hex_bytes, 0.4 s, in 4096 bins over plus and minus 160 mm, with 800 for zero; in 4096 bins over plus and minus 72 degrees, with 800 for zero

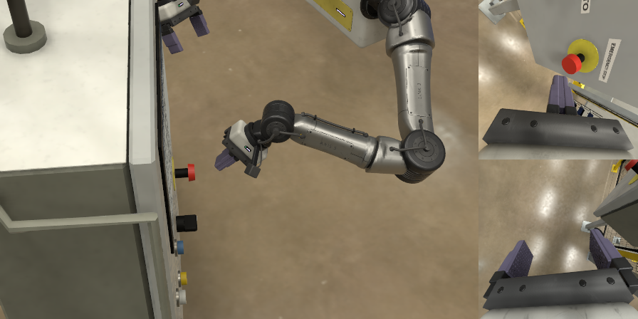R -139 1235 1569, 41 81 -42, -59 -12 -80, 94. L -56 1339 1251, -73 68 -6, -67 -71 22, 0. Camera 2689, -1 73 68, 100 1 0

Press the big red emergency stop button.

8008008008008008000008048078857FB8027B3FFE
